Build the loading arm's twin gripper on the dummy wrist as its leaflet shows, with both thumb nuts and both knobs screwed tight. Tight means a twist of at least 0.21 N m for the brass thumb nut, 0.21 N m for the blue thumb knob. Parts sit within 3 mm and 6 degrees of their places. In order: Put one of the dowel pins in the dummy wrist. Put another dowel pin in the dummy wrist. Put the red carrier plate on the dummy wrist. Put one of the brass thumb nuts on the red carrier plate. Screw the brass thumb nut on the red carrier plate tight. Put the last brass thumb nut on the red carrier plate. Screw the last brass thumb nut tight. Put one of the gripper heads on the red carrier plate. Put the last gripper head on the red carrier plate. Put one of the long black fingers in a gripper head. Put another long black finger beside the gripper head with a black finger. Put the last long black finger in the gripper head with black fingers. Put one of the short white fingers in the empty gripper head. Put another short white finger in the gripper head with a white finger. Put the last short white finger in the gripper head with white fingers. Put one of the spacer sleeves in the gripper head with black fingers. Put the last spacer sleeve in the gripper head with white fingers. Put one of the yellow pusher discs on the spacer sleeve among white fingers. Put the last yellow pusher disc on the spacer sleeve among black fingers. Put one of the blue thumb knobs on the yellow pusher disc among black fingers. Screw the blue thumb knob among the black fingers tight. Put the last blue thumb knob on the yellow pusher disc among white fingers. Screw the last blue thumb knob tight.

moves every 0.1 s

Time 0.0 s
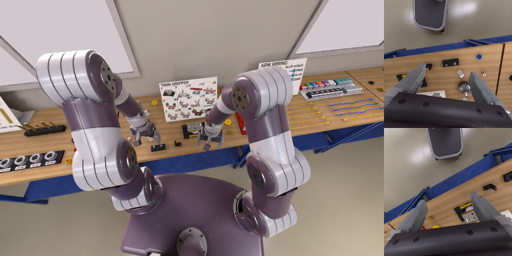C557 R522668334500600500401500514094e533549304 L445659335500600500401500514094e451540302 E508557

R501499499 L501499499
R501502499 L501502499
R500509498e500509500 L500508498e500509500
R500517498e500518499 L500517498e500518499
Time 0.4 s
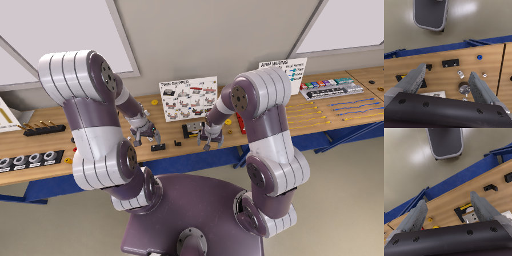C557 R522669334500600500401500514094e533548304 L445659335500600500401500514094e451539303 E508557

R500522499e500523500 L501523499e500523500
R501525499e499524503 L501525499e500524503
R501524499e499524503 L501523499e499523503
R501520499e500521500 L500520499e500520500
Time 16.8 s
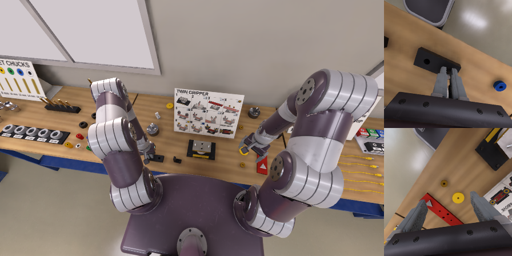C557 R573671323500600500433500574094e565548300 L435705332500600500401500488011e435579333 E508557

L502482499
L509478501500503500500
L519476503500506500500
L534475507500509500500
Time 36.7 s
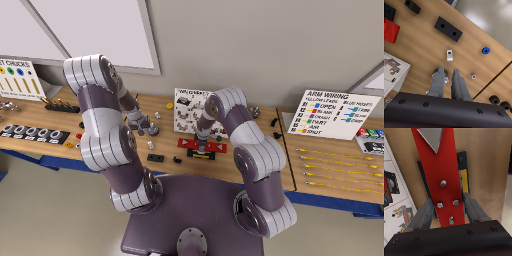C557 R514697346501600500486500401066e525576320 L433671352500600500403500478020e443552319 E508557

R500495498
R501489498
R505481497500501500500
R513475494500504500480
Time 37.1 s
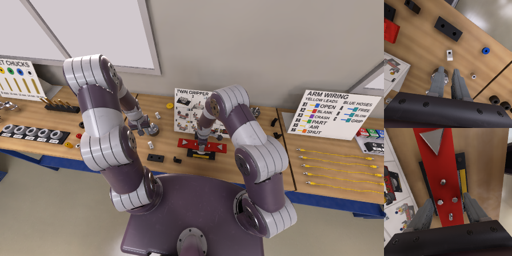C557 R515693345501600500486500401066e526572318 L433671352500600500403500478020e443552319 E508557

R528477488500510500500
R543483482500515500500
R554491477500519500500
R561498474500521500500
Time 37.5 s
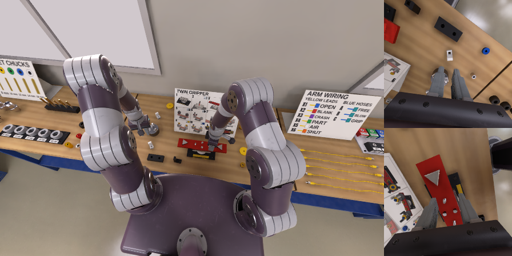C557 R531685339500600501466500406046e537563315 L434671352500600500403500478020e443552319 E508557

R563505473500522500500
R563511473499523500500
R562522474499523499500
R561531475500522499500
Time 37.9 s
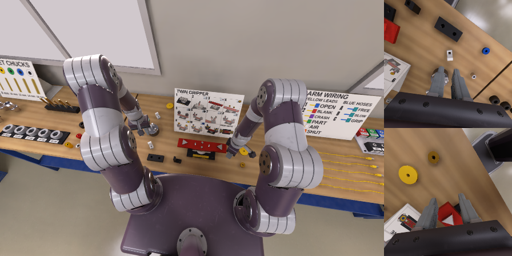C557 R558691328499600500437500422046e557565316 L433670352500600500403500478020e443552319 E508557

R553535477500519499500e550532511
R543534482500515500500e545533507
R527526488500510500500e530526504
R512516493501505499500e514517503
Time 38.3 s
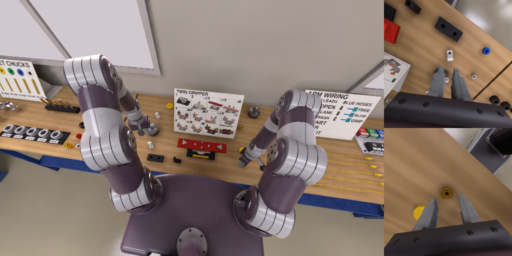C557 R575704321499600499421499438046e575577318 L433671352500600500403500478020e442552319 E508557

R504506497
R500501498
hold
hold
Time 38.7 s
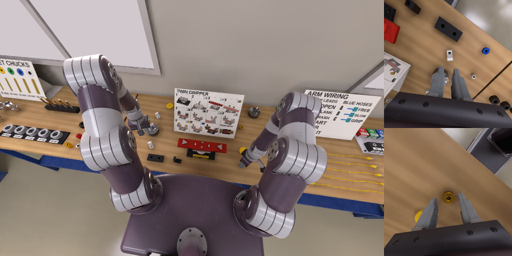C557 R577706320500600500420500439046e577579319 L433670352500600500403500478020e443552319 E508557

hold
hold
R500500500
hold
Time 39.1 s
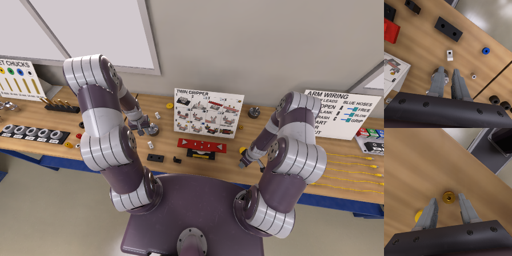C557 R577706320500600500421500439046e576579319 L433670352500600500403500478020e442552319 E508557

hold
hold
R499502499
R498505499
R499509498
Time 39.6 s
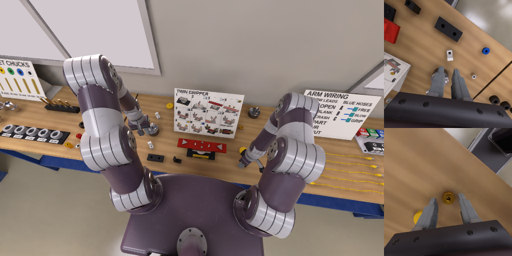C557 R576708321500600501421501439046e576580319 L433670352500600500403500478020e443552319 E508557

R499512498
R499511499
R500507500500500500500
R500503499
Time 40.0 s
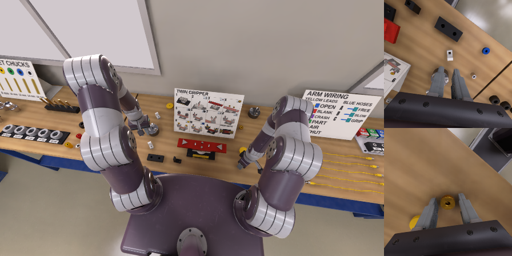C557 R576712320500600500421500439046e577585321 L433670352500600500403500478020e442552319 E508557

hold
hold
R500499499500500500460
R500499499500500500460
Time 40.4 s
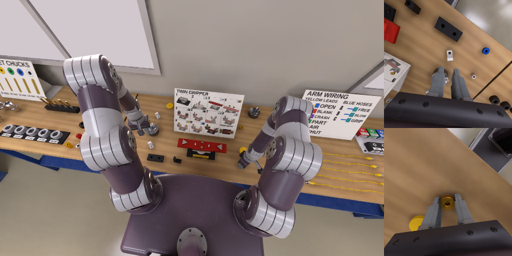C557 R576712320500600500421500439029e577585321 L433670352500600500403500478020e443552319 E508557

R500499499500500500469
hold
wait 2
R500493499
R498485500500498500500
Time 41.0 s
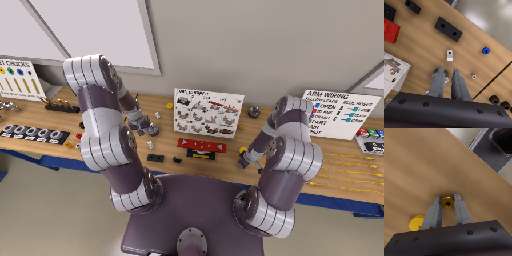C557 R576711320500600500421500439029e576584321 L433670352500600500403500478020e442552319 E508557

R491471503500490500500
R483460507500480500500
R473454511500470500500
R465452515500461500500e461458479 Le500500501
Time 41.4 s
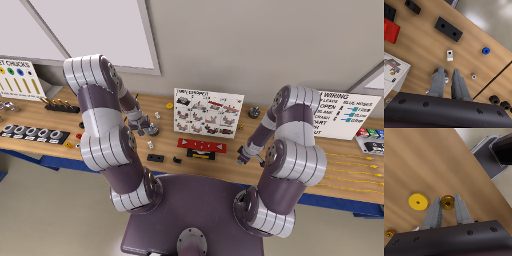C557 R569696323500600501440501420029e567569317 L433670352500600500403500477020e442552319 E508557

R462461517499456500500e462468482
R462474517499455500500e466481491
R461487518499455501500
R462496518500455501500
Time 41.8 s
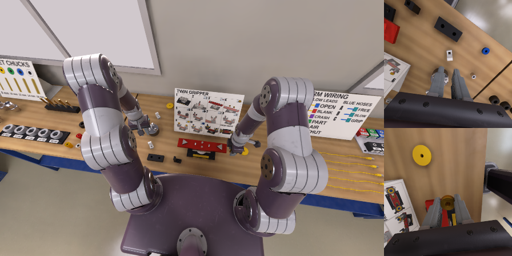C557 R553684331501600500501500400029e552559312 L433670352500600500403500477020e443552319 E508557

R461499517500454501500
R461499516500454501500
R461499517500454501500
R462501517500456501500
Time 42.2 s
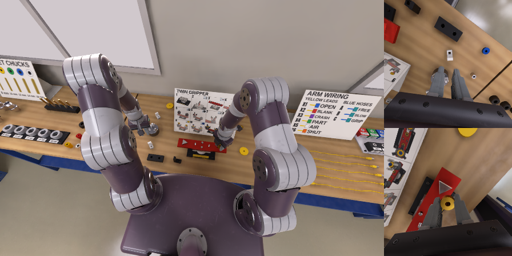C557 R537684339501600500564499423029e541561313 L433670352500600500403500478020e443552319 E508557

R467504515500462501500
R475507511501470501500
R485509507501481501500
R493509503500491501500
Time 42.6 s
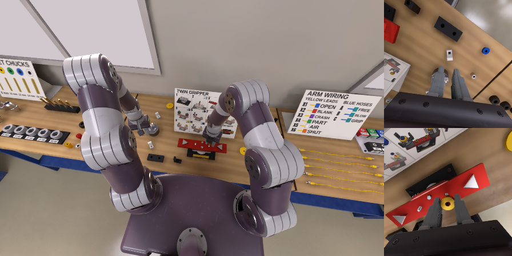C557 R526687344501600500591500458029e534566316 L433670352500600500403500478020e443552319 E508557

R498506500500496501500
hold
hold
hold
hold
